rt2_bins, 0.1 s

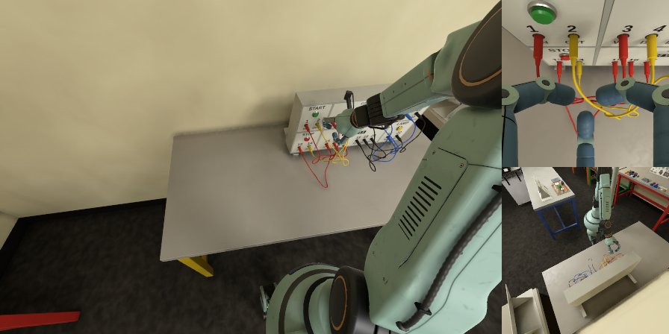R 531 -196 251, 58 1 -82, -40 -87 -30, 23, tips 0 -20 132, 17 10 132, -17 10 132. Base. Head -9 54. Camera 40 199 762, 58 -9 -81, -15 -99 0

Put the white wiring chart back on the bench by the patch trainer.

0 124 127 132 121 129 138 186 128 118 130 137 133 128 120 133 128 128 128 128 128 128
